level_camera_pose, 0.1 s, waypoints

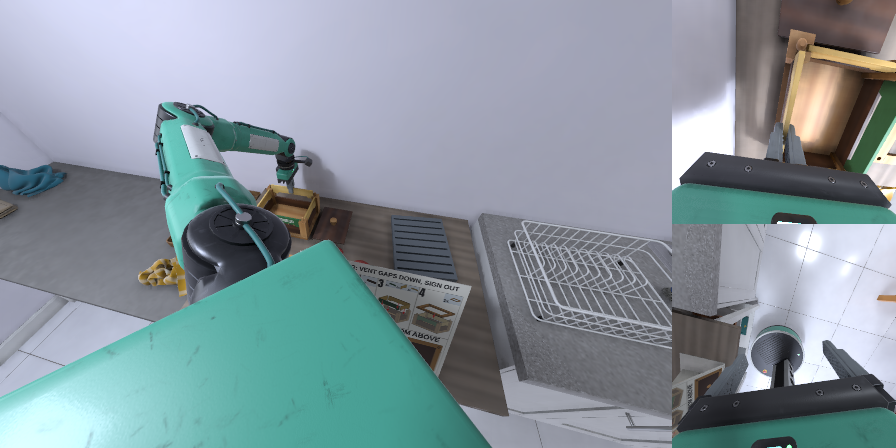R 495 456 -161, 0 100 0, 21 0 -98, 110. L -195 632 767, 1 100 0, -25 0 -97, 5. Base. Head 58 48. Camera 749, 0 75 67, 100 0 0
R624614210500600500521500402110 L451658442501600500475500403005 B500500500 E500500

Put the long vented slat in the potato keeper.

L451660442500600500475500403000 E499500
